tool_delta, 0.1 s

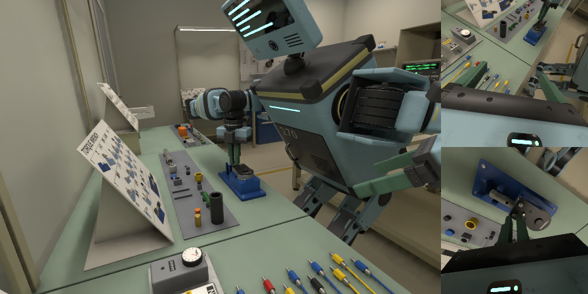R 35 276 749, -1 100 1, 88 1 -47, 10. L 253 173 352, -57 58 59, 72 0 69, 110. Base. Camera 368, -2 28 96, 100 6 0

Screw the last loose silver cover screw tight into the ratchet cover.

R500501503500500500501 L500500500
